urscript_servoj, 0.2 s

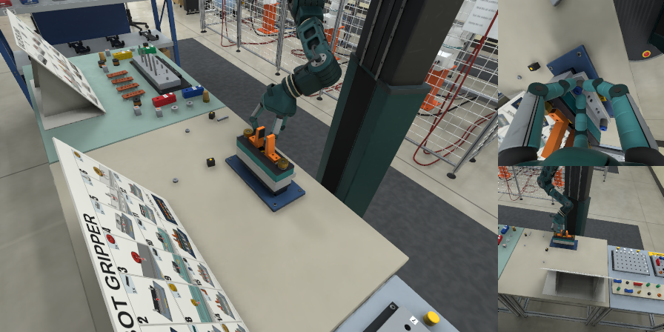R joints -86 -40 117 -51 -93 -51, 213 49 75, 31 13 -94, -82 54 -19, 17, tips 0 -18 152, 11 6 151, -17 10 151. Torso joints 822. Base. Camera 364 658 551, -13 -72 -68, -99 15 4
servoj([-1.5081, -0.6897, 2.0373, -0.8925, -1.6301, -0.8973])
rq_move(226)
set_thumb([0.000, -0.018, 0.152])
set_index([0.011, 0.006, 0.151])
set_middle([-0.017, 0.010, 0.151])
set_torso([0.822])
set_base([0.000, 0.000, 0.0000])

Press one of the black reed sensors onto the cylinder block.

servoj([-1.5072, -0.6927, 2.0497, -0.8929, -1.6356, -0.9054])
rq_move(227)
set_middle([-0.015, 0.009, 0.152])
